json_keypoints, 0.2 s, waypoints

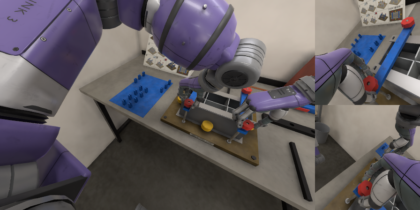R 491 -102 148, 0 -1 -100, -26 96 -1, 32, tips 14 22 125, 24 68 126, 6 69 126, -10 41 66. L 490 94 149, 0 1 -100, -52 -85 -1, 32, tips 15 -22 124, 24 -69 126, 6 -67 125, -10 -40 66. Base. Camera 172 42 436, 60 36 -71, 52 -85 0
{"right": {"points": [490.6, -101.0, 267.7, 497.6, -126.8, 147.9, 484.0, -76.9, 147.6], "thumb": [14.4, 22.1, 124.6], "index": [24.5, 68.5, 126.1], "middle": [6.4, 69.1, 125.9], "ring": [-9.8, 40.6, 65.6]}, "left": {"points": [489.0, 93.5, 268.8, 476.2, 72.2, 148.6, 503.0, 116.2, 149.0], "thumb": [15.0, -21.6, 124.0], "index": [24.1, -68.9, 125.6], "middle": [5.9, -67.4, 125.4], "ring": [-9.9, -40.2, 65.7]}, "base": [0.0, 0.0, 0.000]}

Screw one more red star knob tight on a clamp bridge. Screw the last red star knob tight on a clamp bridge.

{"right": {"points": [490.8, -101.4, 269.7, 482.0, -116.1, 149.8, 499.6, -87.7, 149.7], "thumb": [16.7, 41.5, 119.5], "index": [22.4, 57.1, 123.1], "middle": [5.5, 60.2, 121.9], "ring": [-9.8, 40.6, 61.3]}, "left": {"points": [489.2, 93.4, 269.0, 472.6, 89.9, 149.0, 505.6, 97.2, 149.0], "thumb": [16.1, -41.5, 119.9], "index": [23.0, -60.1, 123.2], "middle": [5.8, -60.6, 122.1], "ring": [-9.9, -40.2, 61.4]}, "base": [0.1, 0.3, 0.000]}
